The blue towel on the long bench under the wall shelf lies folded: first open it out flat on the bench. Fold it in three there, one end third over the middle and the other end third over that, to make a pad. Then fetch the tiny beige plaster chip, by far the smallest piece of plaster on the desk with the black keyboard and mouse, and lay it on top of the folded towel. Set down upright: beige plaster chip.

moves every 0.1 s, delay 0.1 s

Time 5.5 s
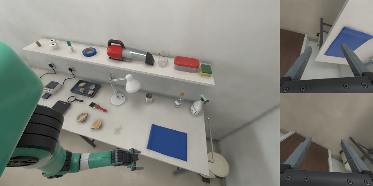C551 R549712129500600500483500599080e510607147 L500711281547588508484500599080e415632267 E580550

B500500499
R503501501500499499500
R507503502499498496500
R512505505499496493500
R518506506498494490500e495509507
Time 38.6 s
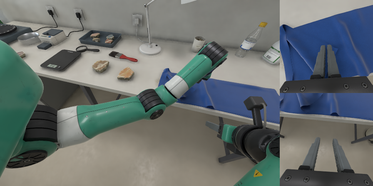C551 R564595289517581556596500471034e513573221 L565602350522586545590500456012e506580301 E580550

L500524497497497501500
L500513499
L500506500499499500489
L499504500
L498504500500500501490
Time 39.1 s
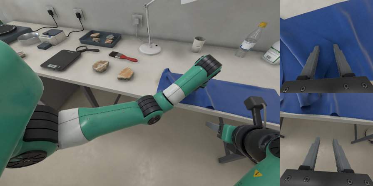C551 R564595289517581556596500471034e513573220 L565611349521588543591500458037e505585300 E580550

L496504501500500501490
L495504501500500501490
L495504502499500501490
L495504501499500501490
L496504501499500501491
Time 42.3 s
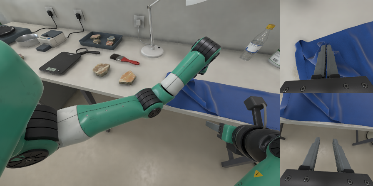C551 R564595289517581556596500472034e513573221 L563596357527582550588500453002e505581304 E580550

B492561501
B492557501
B493549501
B495538501
B496523501
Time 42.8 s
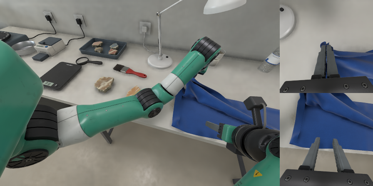C551 R564595290517581556596500471034e514573220 L563596357527582551588501453002e505581304 E580550

hold
hold
hold
hold
hold
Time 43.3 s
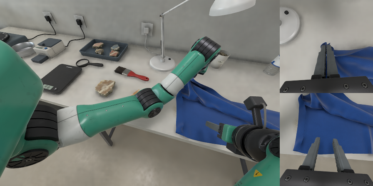C551 R564595289517581556596499471034e513573221 L563596357527582550588500453002e505580304 E580550

hold
hold
hold
hold
hold
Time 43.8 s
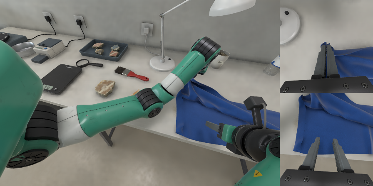C551 R564595289517581556596500471034e513573221 L563596357527582550588500453002e505581304 E580550

hold
R489503500501499500482 L500500504499496498500
R478507499502498500500 L500500508498492495500
R466515499499495500500 L500501512497487492500
R463521498496492501500 L500502514496485491500
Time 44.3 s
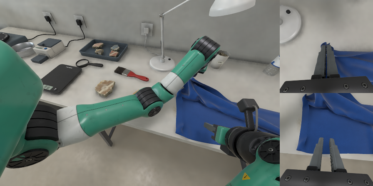C551 R559596289517580558596500473016e512578221 L563596359526582551591496459002e505580305 E580550

R469528499492490502500 L501502515496483490500
R479532499490489503500 L501502516496483489500
R489531500491490502500 L501502515497483489500
R495526500493492501500 L500503515497483489500
R498516500 L500503515497483489500
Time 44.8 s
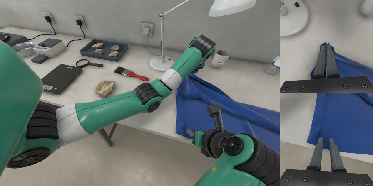C551 R548609289506587549599500488016e508585222 L564597366526581553597479485002e504578307 E580550

R498506500 L499504515496483489500
R497502499 L500504515496483489500
R496502500 L499505514496483489500
R495502500 L499505513496484489500
R495502500 L499505513497484488500
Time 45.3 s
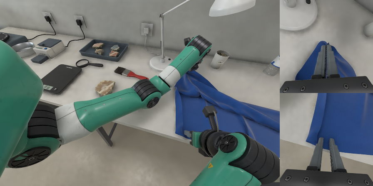C551 R547611289505588548600499490016e507585223 L563599373525580554591462514002e503575310 E580550

R495502500 L498505514497483488500
R496502500 L498506514496483489500
R497502500 L498506513496484489500
L499505513496484488500
L498506513497483488500
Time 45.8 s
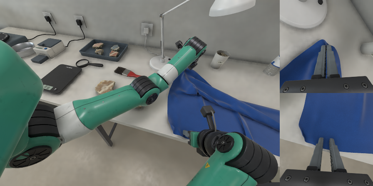C551 R546611289505588548600499490016e506586223 L563602379525579556576448539002e501574312 E580550

L498507513497483488500
L498508513497484489500
L498509512496484488500
L497509512496484488500
L497510512496484488500
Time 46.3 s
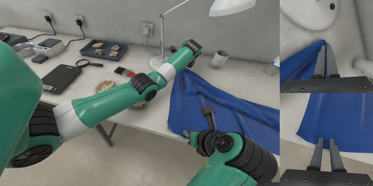C551 R545611289505588548600499490016e506586223 L562605385525578558551439560002e500572315 E580550

L497510511497484489500
L498509511497485489500
L498508509498488490500
L498506508498491492532
L498504505499495496500
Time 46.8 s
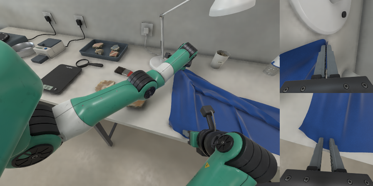C551 R545611289505588548600499490016e506586223 L561610390525576560524436573002e499571316 E580550

L499500504
L499499503
R499501498 L498501500
R498493497 L498498497499500501500
R498484498500500500522 L498489496
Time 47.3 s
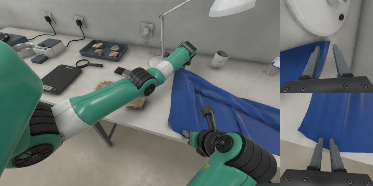C551 R545611289505588548600500490016e506586223 L561608392525576560520435573034e499569317 E580550

R499471500500499500500 L498477493
R501464501 L499469491500501500500
R501465500 L497472487
R500471499500499500500 L496479485501504502500
R499483500 L497488489504515512500
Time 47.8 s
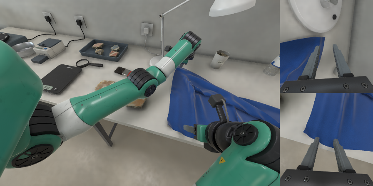C551 R545598289504588548600500491038e508578225 L560597388525576560521435573034e500569316 E580550

R500492500 L499495495509528522500
L500499499512536529500
R500500500 L499500500513538530500
L500500500512538531500
L500500500512539531500
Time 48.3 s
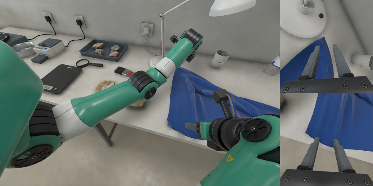C551 R545595289504588548600500492038e509574225 L560595386525576560572444541034e500571316 E580550

L500500500513539531500
L500500500513539530500
L500501500512539530500
L500500500511537529500
L500500500508525520500
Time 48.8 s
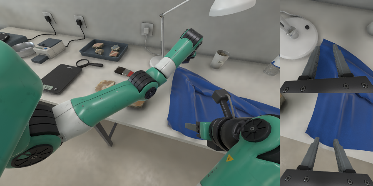C551 R545595289504588548600500492038e509574225 L560595386525576559596486477034e500570316 E580550

L500500500
hold
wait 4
R500500499 L500500499
hold
hold
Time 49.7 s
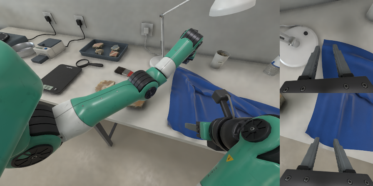C551 R545595289504588548600500492038e509574225 L560595386525576560592500462034e500570316 E580550

hold
hold
B505498498
B513494493
B522489488
R504499499 L504500498 B531484483
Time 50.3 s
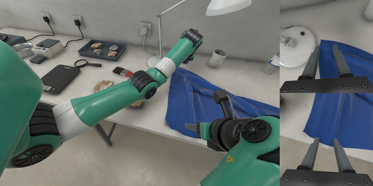C551 R545595289504588548600500492038e508575225 L560595386525576560592500461034e499570316 E580550

B539481479
B547479475
B553477472
B559475470
B562475468
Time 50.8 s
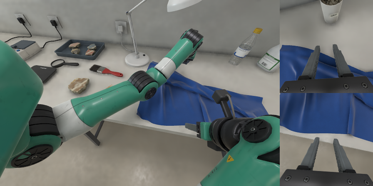C551 R545595289504588548600500492038e506575226 L560595386525576560592500462034e496571317 E580550

R501500499 B565474466
B565474466
B564474467
B562475468
B559477469
